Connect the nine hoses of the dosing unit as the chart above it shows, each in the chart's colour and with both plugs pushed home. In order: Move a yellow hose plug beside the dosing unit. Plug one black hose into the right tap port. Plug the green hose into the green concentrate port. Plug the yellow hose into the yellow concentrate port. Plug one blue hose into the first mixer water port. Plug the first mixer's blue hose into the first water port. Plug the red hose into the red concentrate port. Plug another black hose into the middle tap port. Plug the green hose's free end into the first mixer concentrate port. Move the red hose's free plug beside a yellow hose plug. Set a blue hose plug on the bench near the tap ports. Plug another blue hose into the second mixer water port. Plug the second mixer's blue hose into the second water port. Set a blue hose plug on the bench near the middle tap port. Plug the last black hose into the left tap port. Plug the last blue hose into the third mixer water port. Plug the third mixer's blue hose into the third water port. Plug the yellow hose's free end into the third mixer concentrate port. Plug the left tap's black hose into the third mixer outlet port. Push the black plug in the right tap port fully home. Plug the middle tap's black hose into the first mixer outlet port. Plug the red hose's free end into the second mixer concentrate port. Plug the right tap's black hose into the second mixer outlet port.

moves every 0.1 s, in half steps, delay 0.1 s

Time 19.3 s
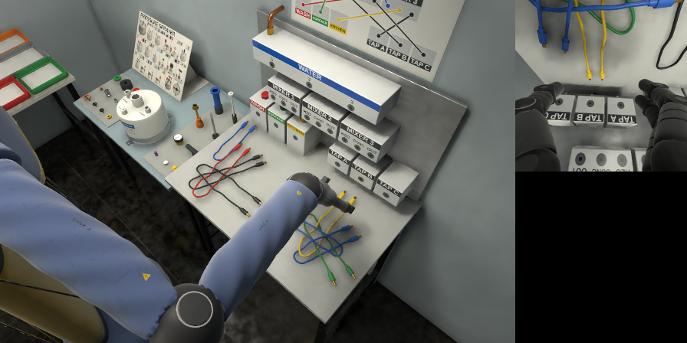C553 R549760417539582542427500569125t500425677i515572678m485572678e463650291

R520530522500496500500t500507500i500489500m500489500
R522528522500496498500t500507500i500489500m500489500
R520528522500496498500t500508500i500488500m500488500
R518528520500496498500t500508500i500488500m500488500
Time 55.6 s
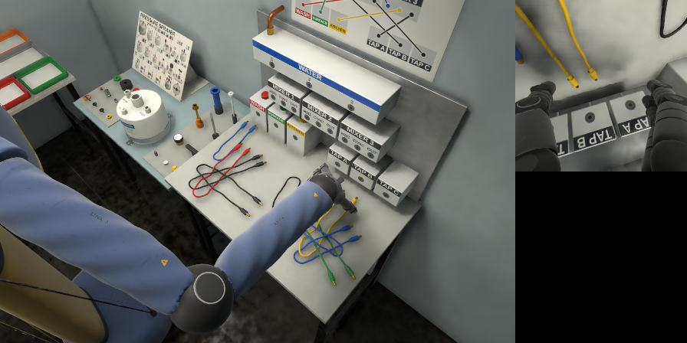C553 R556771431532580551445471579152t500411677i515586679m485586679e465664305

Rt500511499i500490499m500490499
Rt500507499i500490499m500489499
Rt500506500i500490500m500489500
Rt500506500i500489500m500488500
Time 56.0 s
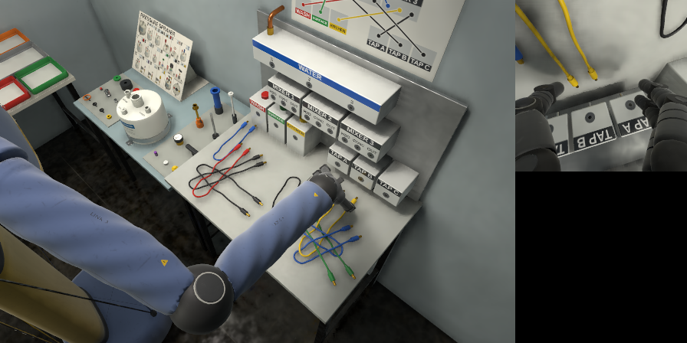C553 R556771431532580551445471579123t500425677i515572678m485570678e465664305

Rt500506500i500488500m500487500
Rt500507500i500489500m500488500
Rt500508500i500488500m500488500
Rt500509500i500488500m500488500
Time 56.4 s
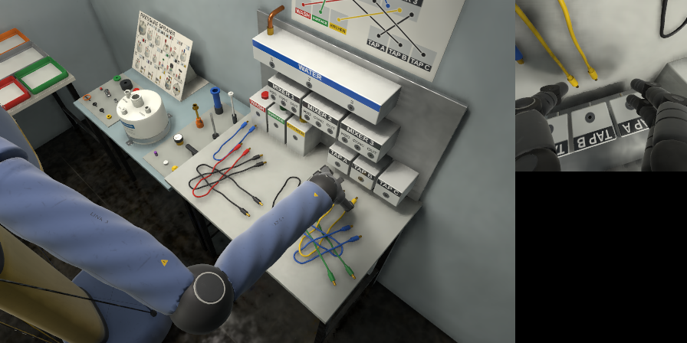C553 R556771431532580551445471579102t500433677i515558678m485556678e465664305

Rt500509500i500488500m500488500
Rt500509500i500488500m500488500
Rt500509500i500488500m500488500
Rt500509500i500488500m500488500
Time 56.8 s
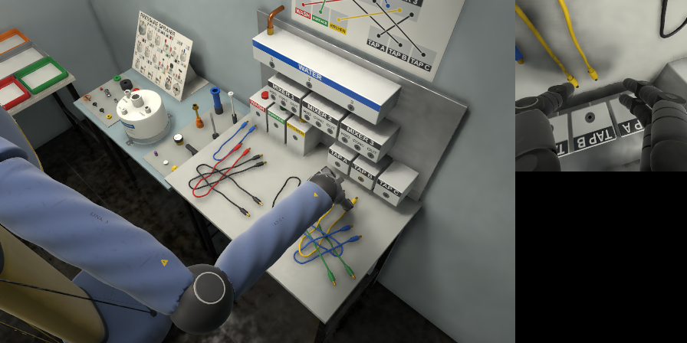C553 R556771431532580551445471579077t500444677i515544678m485542678e465664305

Rt500511500i500488500m500489500
Rt500512500i500495500m500495500
Rt500512500i500495500m500496500
Rt500512500i500496500
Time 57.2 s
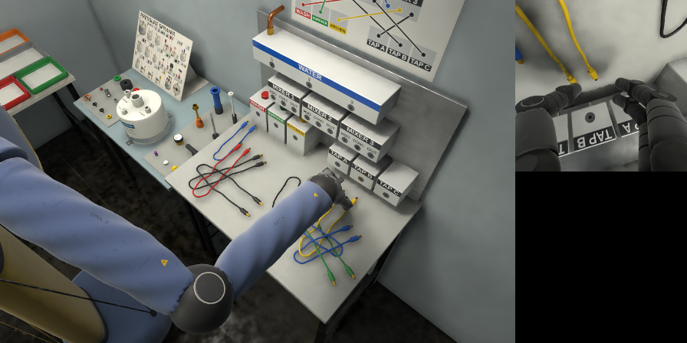C553 R556771431532580551445471579053t500457677i515533678m485531678e465664305

Rt500501500i500498500m500499500
Rt500506499i500493499m500494499
Rt500504500i500499500m500499500
Rt500506500
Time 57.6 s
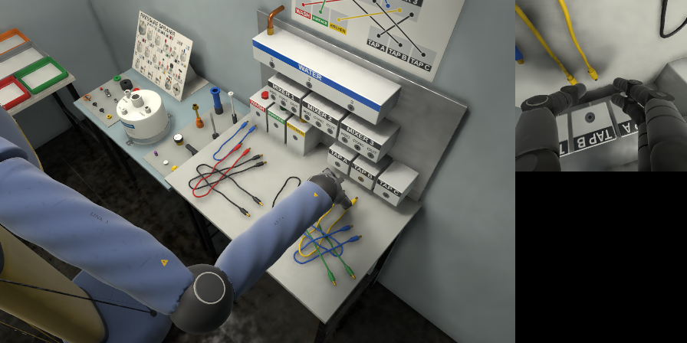C553 R556771431532580551445471579041t500464677i515528678m485528678e465664305

Rt500502500i500500499m500501500
Rt500502500i500501500m500501500
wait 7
Ri500493502m500493502
Rm500485495
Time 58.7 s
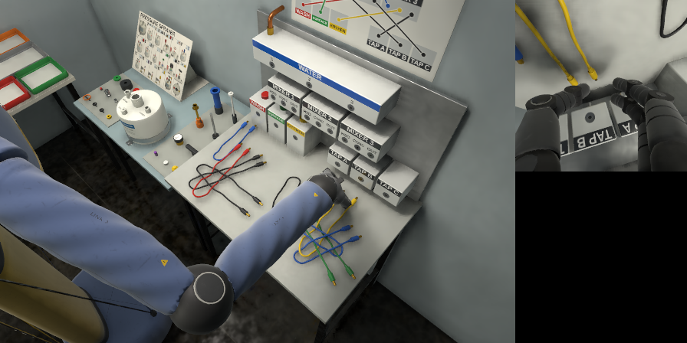C553 R556771431532580551445471579037t500469677i515529678m485528678e465664305

Ri500492501m500485495
Ri500489499m500485495
Ri500490499m500486494
Ri500493499m500486493
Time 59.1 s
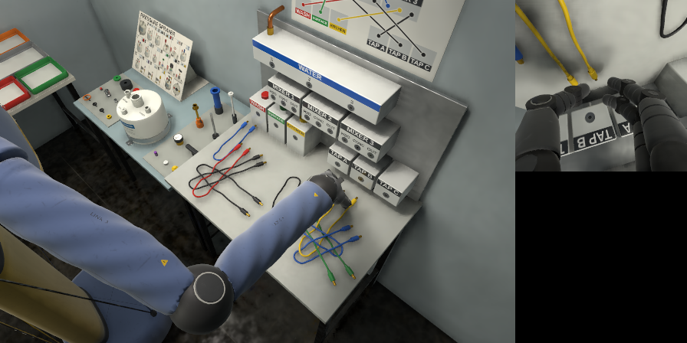C553 R556771431532580551445471579023t500469677i515518679m485511673e465664305

Rm500486493
Rm500487492
Rm500487492
Rm500488491
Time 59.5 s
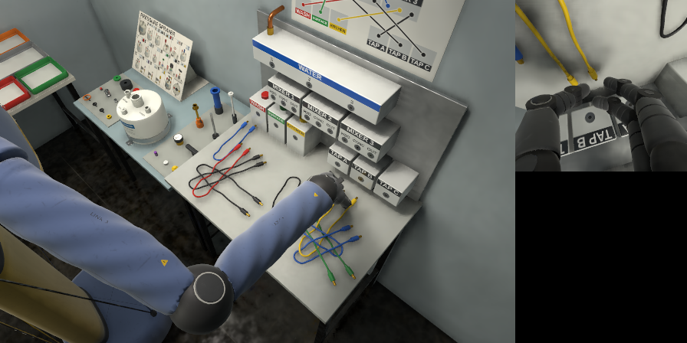C553 R556771431532580551445471579012t500469677i515513679m485494664e465664305

Rm500488491
Rm500489490
Rm500491491
Rm500494492
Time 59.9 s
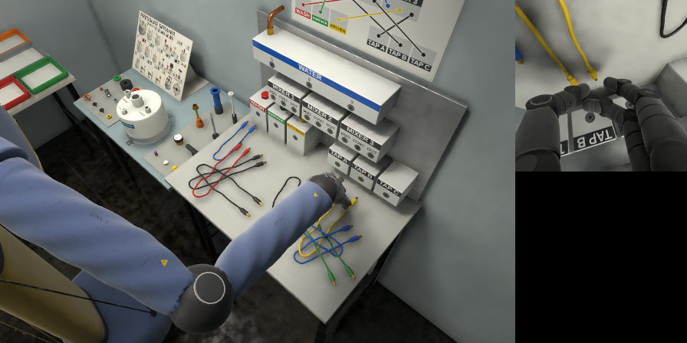C553 R556771431532580551445471579005t500469677i515513679m485480653e465664305

Rm500496494
Rm500497494
Rm500498494
Rm500498494
Rm500498494
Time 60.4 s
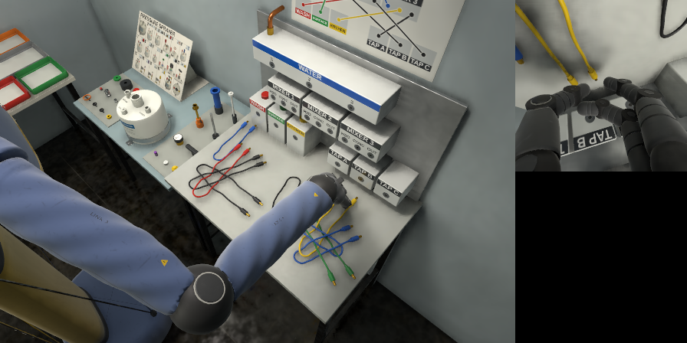C553 R556771431532580551445471579003t500469677i515513679m485476645e465664305

Rm500499494
Rm500499495
Rm500499495
Rm500499495
Rm500500495
Rm500500495
Rm500500495
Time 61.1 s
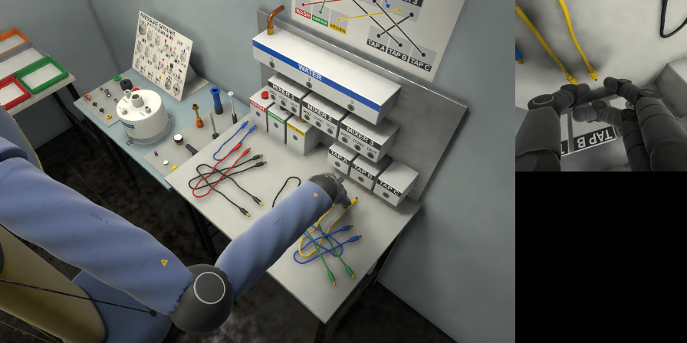C553 R556771431532580551445471579002t500469677i515513679m485473632e465664305

Rm500500495
Rm500500495
Rm500500495
Rm500501495
Rm500501495
Rm500501495
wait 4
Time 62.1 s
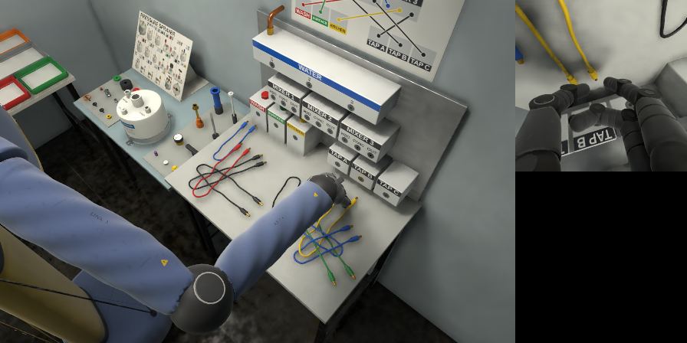C553 R556771431532580551445471579002t500469677i515513679m485475619e465664305

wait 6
R498498502500504498500
R500502504498506498500
R502508508498510498500
R504514512498514496500
R504520514496516494500
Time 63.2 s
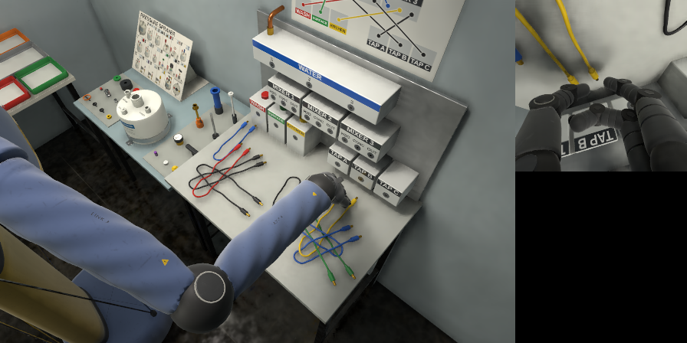C553 R557772431535580549449472581002t500469677i515513679m485475619e465665306

R508520516496518494500
R510522516496520496500
R508524516496518496500
R504522510496510496500e503518530
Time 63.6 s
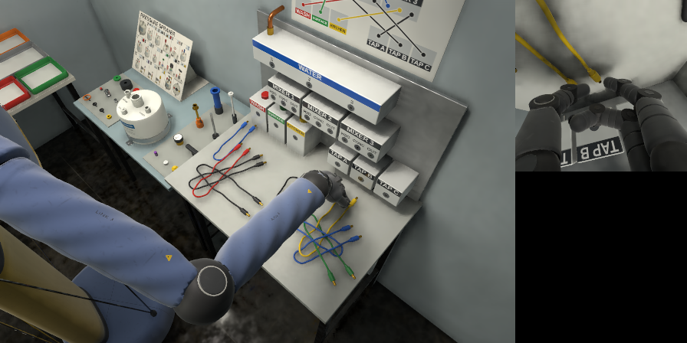C553 R560778434543580542458476588002t500469677i515513679m485475619e465671311

R502518506498504498500
R500510502
R500508502
hold
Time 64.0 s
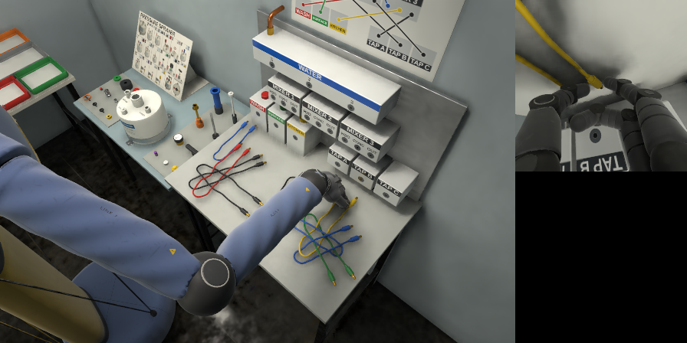C553 R561782436546580539462477590002t500469677i515513679m485475619e465673315

hold
hold
R496496500500498498500
R496496500500492498500
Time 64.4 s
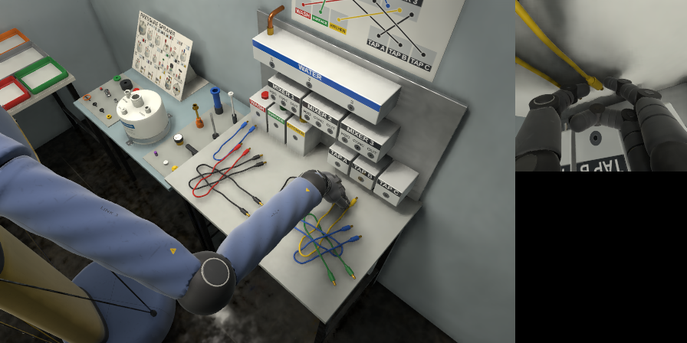C553 R561783436546580539462478590002t500469677i515513679m485475619e465674316

R496496500500488500500
R496496500500488500500
R496496500500488500500
R496498500500486500500
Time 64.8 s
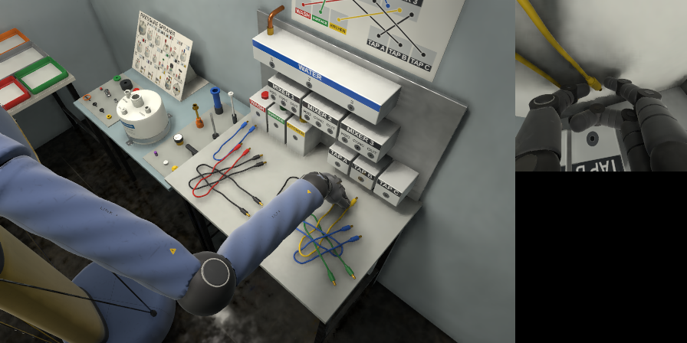C553 R561783436543580543455478587002t500469677i515513679m485475619e465673315

R498498500500488500500
R498500500500490500500
R496500500
R496496500500500500500
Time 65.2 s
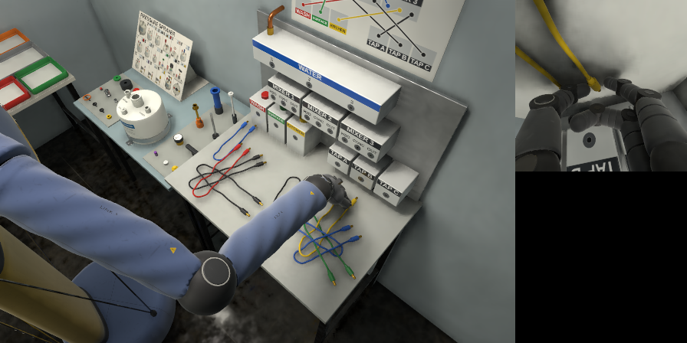C553 R561783436539580546448478583002t500470676i515513679m485475619e465672315

hold
hold
hold
hold
hold
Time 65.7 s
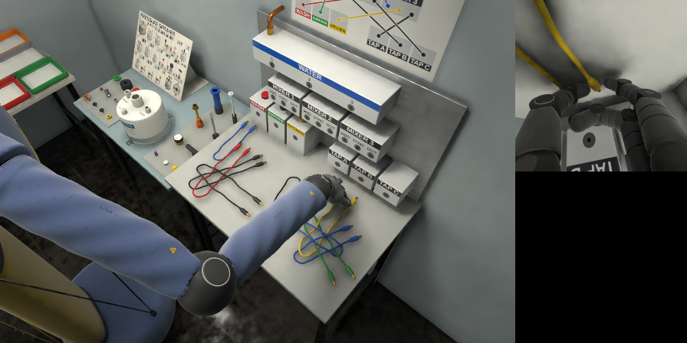C553 R560783436540580546449478583002t500470677i515513679m485475619e465672315

R496496500500498500500i500491495
Ri500486494
R498496500i500487494
Ri500490494
